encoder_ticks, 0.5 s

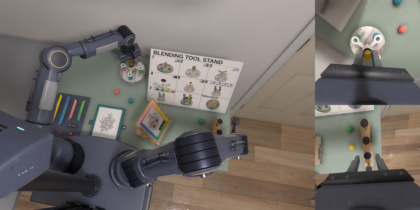R joints 51 8 -15 115 14 34 -79, 248 -524 135, 25 0 -97, 0 -100 0, 48. L joints -14 72 22 53 -42 71 -102, 595 -34 97, 0 -1 -100, -59 81 0, 26. Torso joints 542. Base. Camera -9 -276 1105, 36 6 -93, 17 -99 0
2634,2141,1875,3356,2208,2430,1152,48,1892,2863,2302,2650,1573,2860,885,26,542,0,0,2048

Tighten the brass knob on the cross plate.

2634,2141,1875,3356,2209,2430,1152,48,1890,2865,2299,2647,1571,2865,885,37,542,0,0,2048
